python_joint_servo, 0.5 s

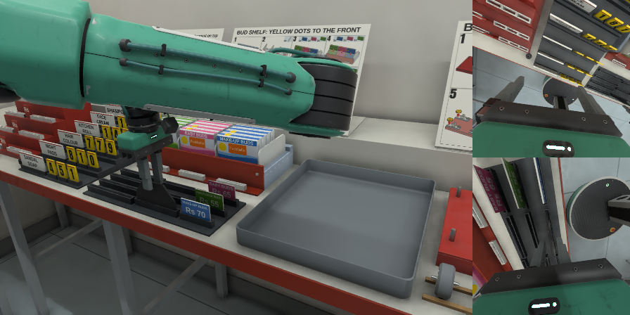R joints 64 55 -82 133 -111 90 0, 400 -213 898, 1 0 -100, -97 23 -1, 22. L joints 76 45 -57 107 87 -115 58, 557 249 1102, 0 0 -100, 0 -100 0, 110. Torso joints 657. Base. Camera -194 -627 1226, 87 32 -38, 33 -94 -5
right.servo_j([1.123, 0.967, -1.433, 2.325, -1.929, 1.571, -0.003])
right.gripper.move(0.022)
left.servo_j([1.333, 0.793, -0.997, 1.862, 1.517, -2.001, 1.009])
left.gripper.move(0.110)
torso.move(0.657)
base.move(0.000, 0.000, 0.000)

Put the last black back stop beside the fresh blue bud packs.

right.servo_j([1.143, 0.970, -1.416, 2.335, -1.897, 1.590, 0.000])
right.gripper.move(0.000)
